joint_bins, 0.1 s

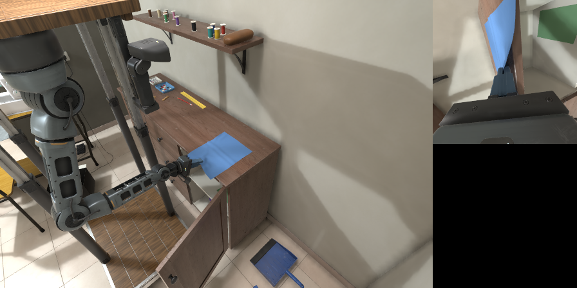R joints -112 -29 18 110 -13 -14 -67, 354 410 826, 1 94 -35, 1 -35 -94, 2. Torso joints 484. Camera 1035 9 1650, -59 45 -67, 64 76 -5

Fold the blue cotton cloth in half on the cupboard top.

114 130 139 135 139 105 122 0 128
